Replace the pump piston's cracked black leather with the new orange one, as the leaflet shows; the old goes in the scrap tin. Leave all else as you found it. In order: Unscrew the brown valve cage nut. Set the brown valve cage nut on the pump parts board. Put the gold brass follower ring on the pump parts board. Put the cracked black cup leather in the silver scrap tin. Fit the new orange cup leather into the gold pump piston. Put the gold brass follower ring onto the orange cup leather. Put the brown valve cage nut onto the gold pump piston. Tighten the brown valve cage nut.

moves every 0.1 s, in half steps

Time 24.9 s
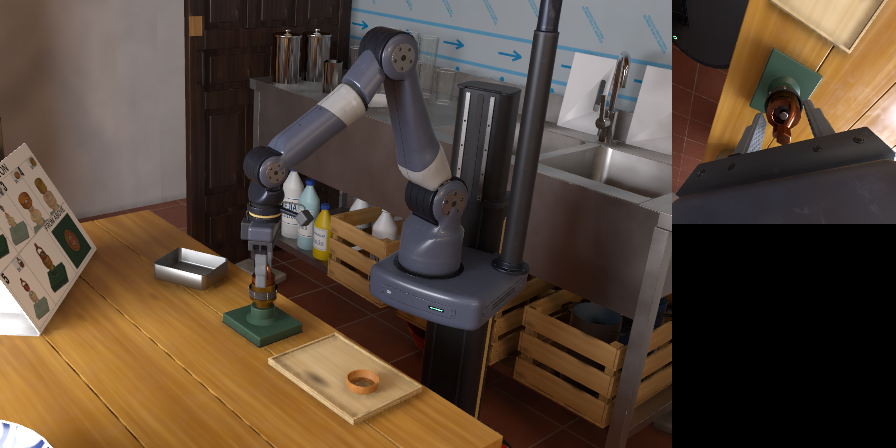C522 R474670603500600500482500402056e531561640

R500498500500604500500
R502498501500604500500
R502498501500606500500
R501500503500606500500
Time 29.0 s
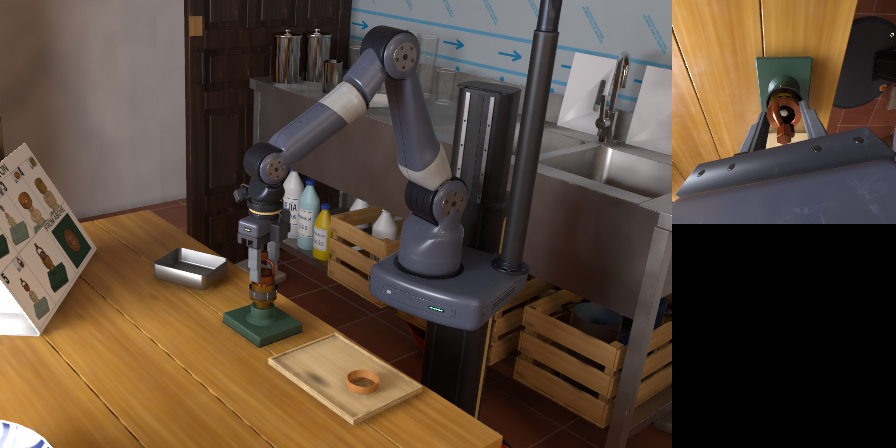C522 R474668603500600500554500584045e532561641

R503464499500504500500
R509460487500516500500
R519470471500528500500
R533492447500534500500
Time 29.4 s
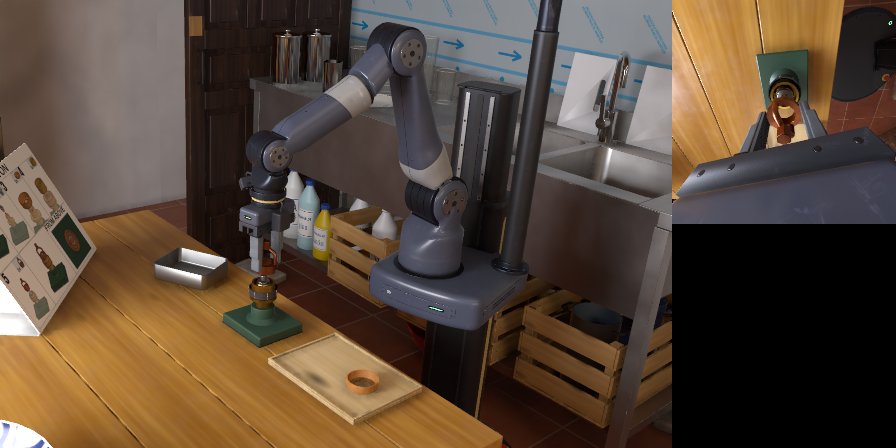C522 R475662601500600500560500580045e535559642

R543514427500536500500
R548528417500536500500
R552536414498536499500
R552544414498536499500
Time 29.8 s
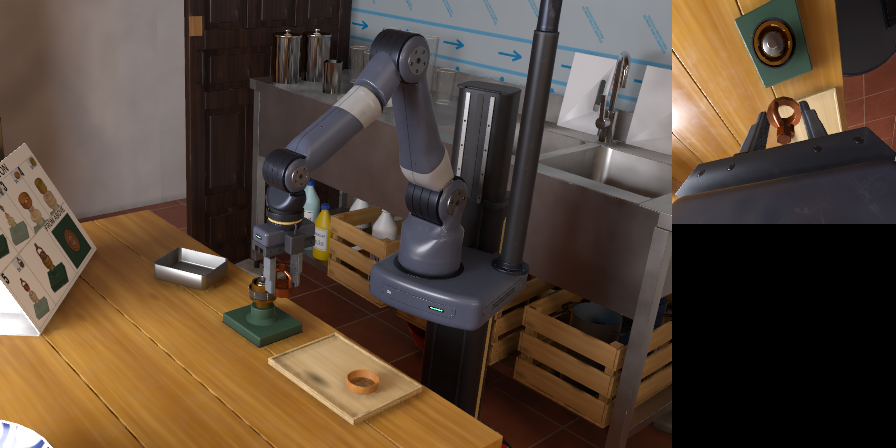C522 R486667583500600501581500558045e536562633

R548550421498536499500
R542558434500536500500
R529560450500534500500
R517552470498534499500
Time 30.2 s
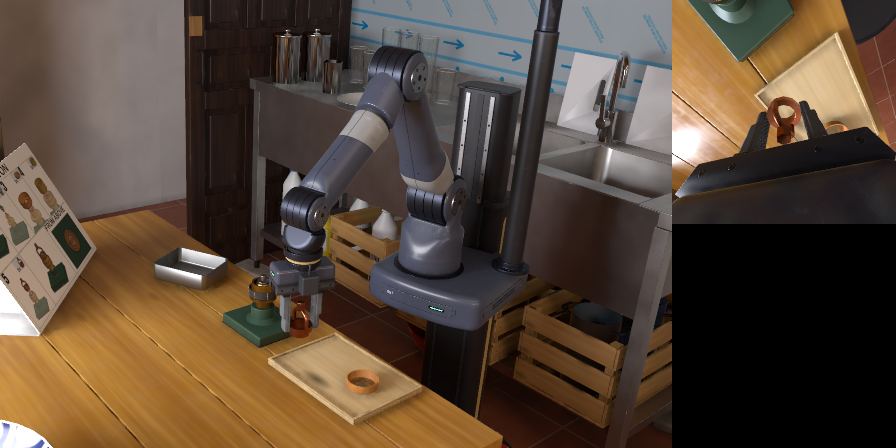C522 R494678569500600501593500538045e534568620

R509542487498534499500
R504522497498522499500
hold
hold
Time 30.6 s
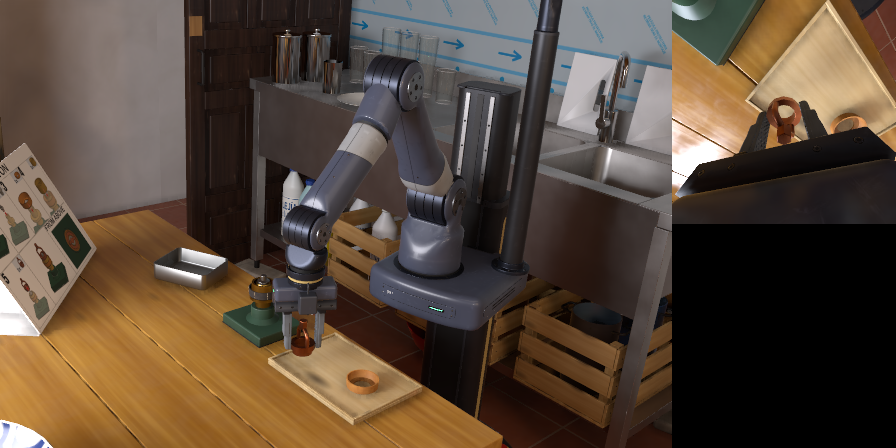C522 R496685566501600500598499519045e533571617

hold
hold
R500496504
hold
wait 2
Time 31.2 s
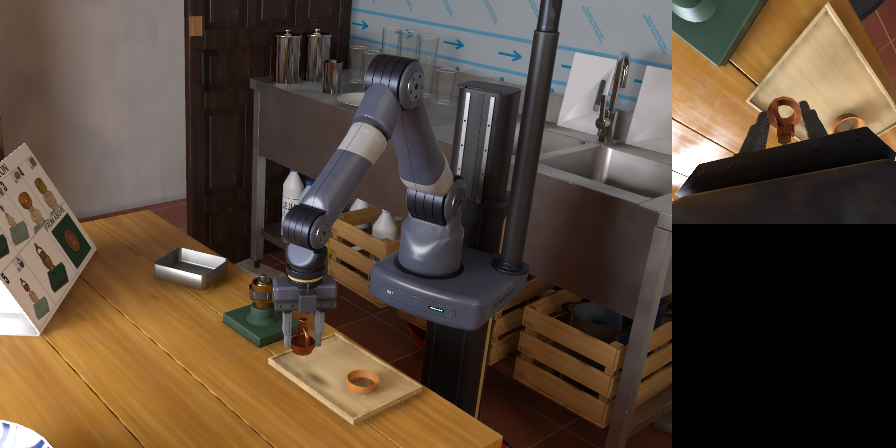C522 R496685566501600500598499519045e533571617

R500516509
R500534513
R501536512
R500528504
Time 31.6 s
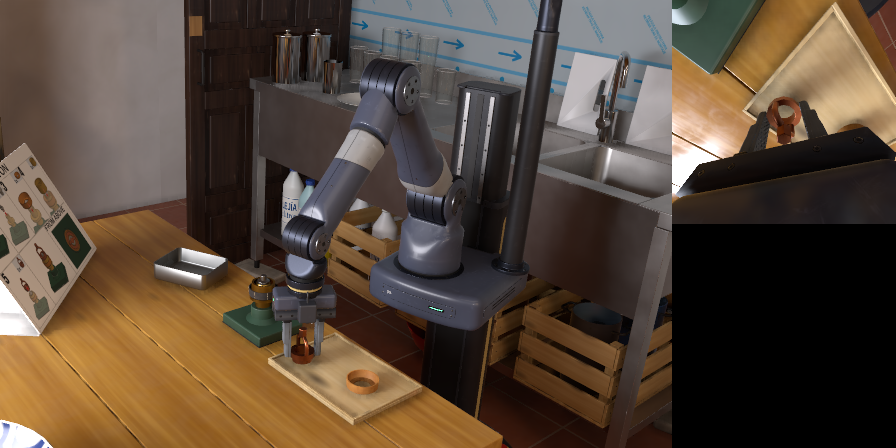C522 R496691568501600500598499519045e531573616

R501514503
R501504503500500500519
hold
hold
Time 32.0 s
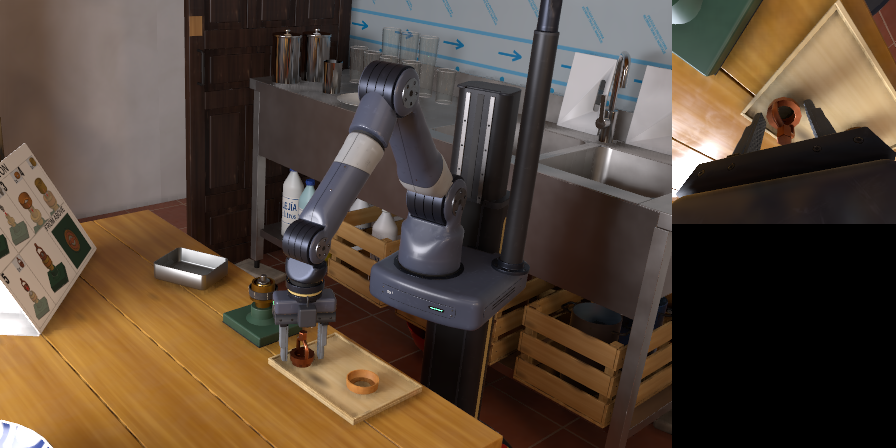C522 R496693568501600500598499519062e530573615

hold
hold
hold
R500474500499506502500
R499448502499514502497
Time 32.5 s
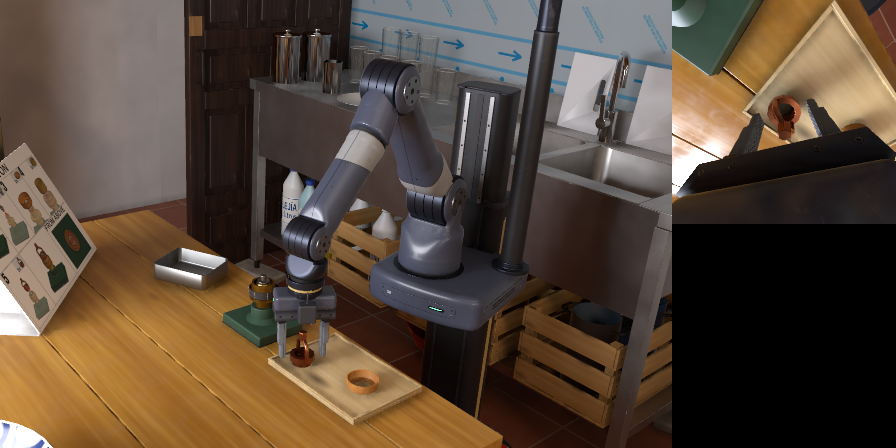C522 R496689568500600500599500516064e531573616

R497424505500524500507
R496410509501532498505
R492402516500536500500
R486406524500536500500
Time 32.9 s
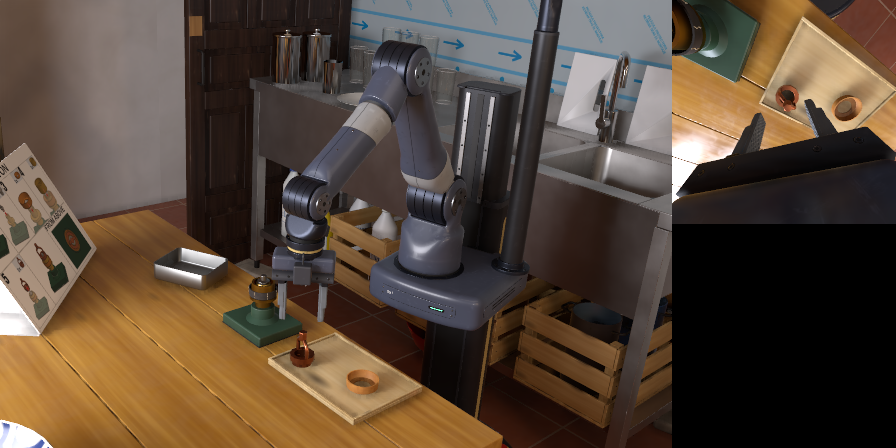C522 R494670570500600500600500492059e536565624

R476414539500536500500
R469428554501536498496
R460452567501536498500
R453476577502536501500
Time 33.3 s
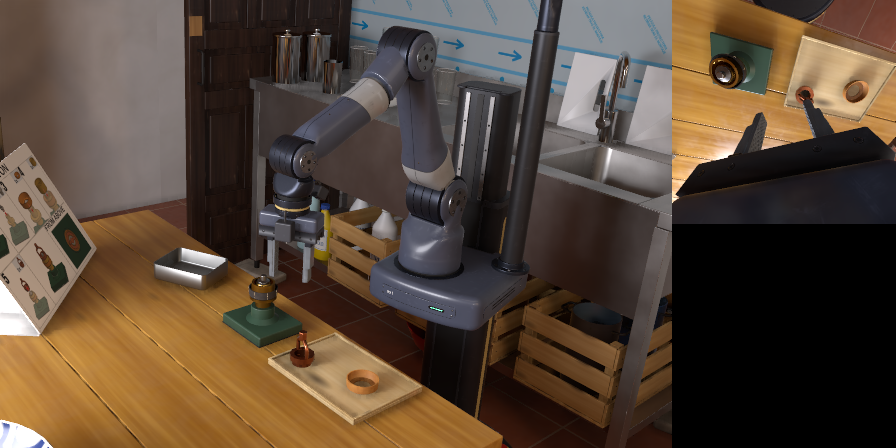C522 R487657583500600500594499465055e539560635

R450498582502536501500
R451510581500536500500
R456518574500536500500
R464524563502534501503
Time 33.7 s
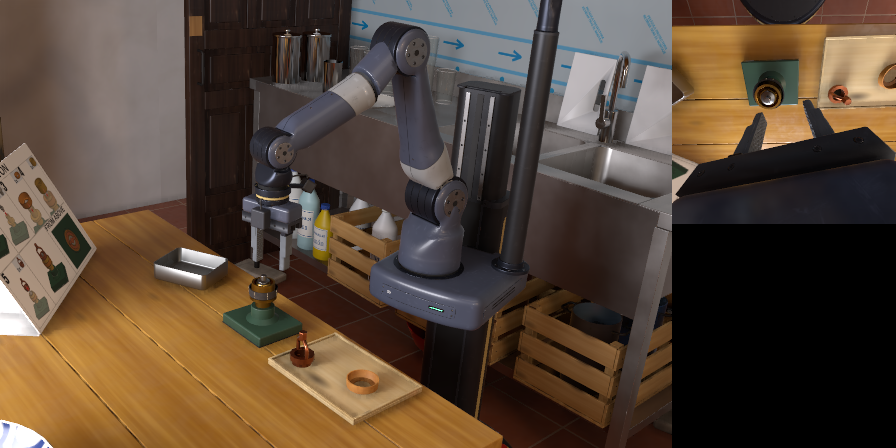C522 R477660599500600500581499441055e536559641

R475528541502536501500
R487528522500534500495
R495518511500520500500
R500506504
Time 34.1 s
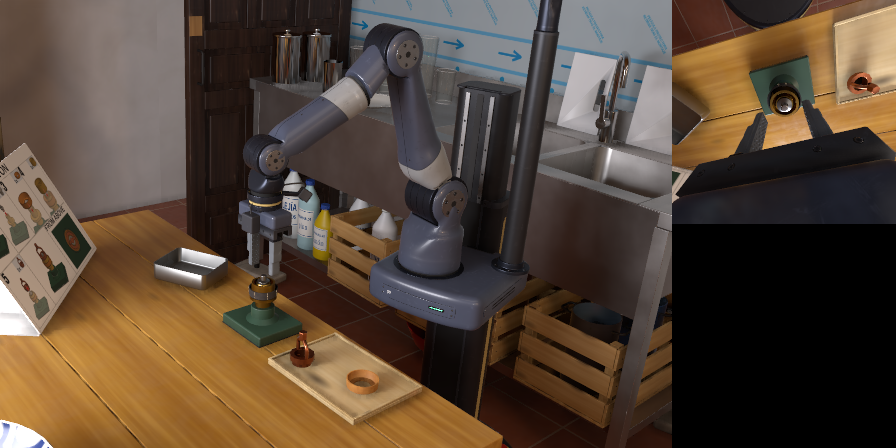C522 R474665604501600500569499427053e533560642

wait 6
R500500500
hold
hold
hold
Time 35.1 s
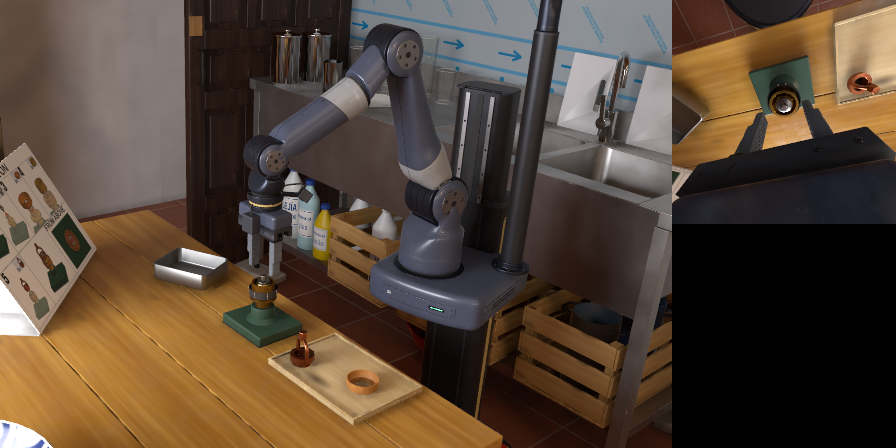C522 R474665603500600500569500427053e533560642

R500514500
R500528500
R502534501500502500500
R502532501
